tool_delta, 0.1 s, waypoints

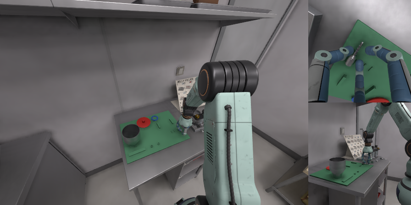R 211 620 478, 0 100 0, -91 0 -41, 27, tips 0 -22 147, 18 11 146, -19 11 147. Base. Camera 665, 0 60 80, 100 0 0

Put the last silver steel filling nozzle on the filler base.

R502499506500499501501t500500500i500500500m500500500
